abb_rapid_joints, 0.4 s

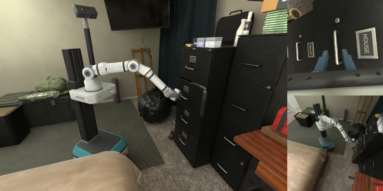R joints -20 76 58 95 46 -25, 765 427 133, 26 86 -44, 34 34 88, 34. Torso joints 505. Camera 1042 -816 655, -45 81 -38, 88 47 -3
MoveAbsJ [-19.9,76.3,58.2,95.2,46.3,-25.0], vmax, fine, tool0;
g_MoveTo 33.5;
Set_torso [505.0];

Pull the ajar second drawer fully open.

MoveAbsJ [-20.3,77.3,56.8,96.5,46.0,-25.7], vmax, fine, tool0;
g_MoveTo 36.5;
